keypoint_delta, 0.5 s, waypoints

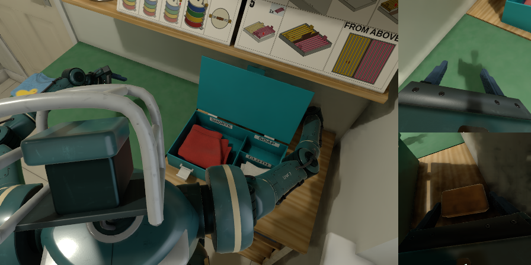R 298 895 716, -68 59 44, 54 -1 84, 110. L -300 769 757, 60 69 41, 11 44 -89, 77. Base. Camera 1679, 1 82 58, 100 -1 0

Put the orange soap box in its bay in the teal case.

R500499500507501511493501489 B500500500
